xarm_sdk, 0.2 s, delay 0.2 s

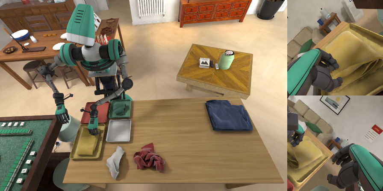R 520 -216 143, 47 17 -86, 82 29 50, 34, tips 15 22 124, 21 72 125, 4 72 125, -12 72 122, -28 74 109. L 581 -14 38, 18 -2 -98, -98 9 -18, 25, tips 15 -26 124, 21 -66 125, 4 -67 125, -13 -67 121, -28 -69 109. Base. Camera 1057 504 1108, -61 -7 -79, 0 100 -9
right.set_servo_cartesian([520.4, -216.2, 142.9, 149.8, -0.3, 109.7])
right.set_gripper_position(305)
right.move_thumb(15.2, 22.2, 124.2)
right.move_index(21.0, 71.6, 124.9)
right.move_middle(4.2, 71.5, 125.2)
right.move_ring(-12.2, 72.1, 121.9)
right.move_little(-27.8, 74.1, 109.3)
left.set_servo_cartesian([580.9, -14.3, 38.3, -169.7, 0.0, -95.4])
left.set_gripper_position(223)
left.move_thumb(15.1, -26.1, 124.1)
left.move_index(21.1, -66.0, 125.5)
left.move_middle(4.4, -66.8, 125.0)
left.move_ring(-12.9, -67.3, 121.3)
left.move_little(-28.0, -69.2, 109.5)
base.move(0.0, 0.0, 0.0)

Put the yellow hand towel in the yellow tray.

right.set_servo_cartesian([520.5, -216.3, 142.8, 149.8, -0.3, 109.7])
right.set_gripper_position(302)
right.move_thumb(15.4, 22.4, 124.1)
right.move_middle(4.0, 72.1, 125.3)
right.move_little(-27.3, 74.1, 108.8)
left.set_servo_cartesian([574.7, -13.2, 36.7, -168.8, 0.1, -95.4])
left.set_gripper_position(126)
left.move_thumb(15.1, -30.1, 124.1)
left.move_index(21.1, -57.9, 125.5)
left.move_middle(4.4, -60.3, 125.0)
left.move_ring(-12.9, -61.3, 121.3)
left.move_little(-27.0, -60.0, 109.5)
base.move(0.0, -0.2, 0.0)
